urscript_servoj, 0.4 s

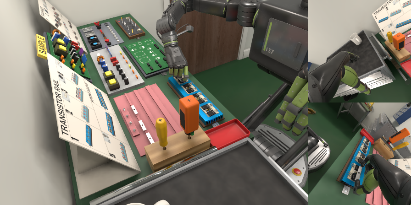R joints 88 75 -87 117 113 -61 -48, 388 -234 842, 8 0 -100, 13 99 1, 29, tips 16 17 108, 16 77 109, 7 44 64, -10 42 57, -22 41 52. L joints 102 50 -46 98 76 -115 38, 458 288 1124, 0 0 -100, -100 0 0, 96, tips 15 12 123, 21 -106 124, 4 -106 125, -13 -107 122, -28 -104 102. Torso joints 275. Base. Camera 814 425 1431, -30 -67 -68, -87 49 -10
servoj([1.5344, 1.3042, -1.5142, 2.0390, 1.9800, -1.0682, -0.8376]) # right
rq_move(178) # right
set_thumb([0.016, 0.017, 0.108]) # right
set_index([0.016, 0.077, 0.109]) # right
set_middle([0.007, 0.044, 0.064]) # right
set_ring([-0.010, 0.042, 0.057]) # right
set_little([-0.022, 0.041, 0.052]) # right
servoj([1.7764, 0.8731, -0.8039, 1.7027, 1.3268, -2.0107, 0.6681]) # left
rq_move(0) # left
set_thumb([0.015, 0.012, 0.123]) # left
set_index([0.021, -0.106, 0.124]) # left
set_middle([0.004, -0.106, 0.125]) # left
set_ring([-0.013, -0.107, 0.122]) # left
set_little([-0.028, -0.104, 0.102]) # left
set_torso([0.275])
set_base([0.000, 0.000, 0.0000])

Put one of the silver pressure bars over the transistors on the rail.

servoj([1.5223, 1.2452, -1.5146, 1.9395, 2.0695, -1.1609, -0.8340]) # right
rq_move(217) # right
set_thumb([0.016, 0.019, 0.108]) # right
set_index([0.016, 0.074, 0.108]) # right
set_ring([-0.010, 0.041, 0.058]) # right
set_little([-0.021, 0.042, 0.053]) # right
set_base([0.000, 0.000, -0.0001])
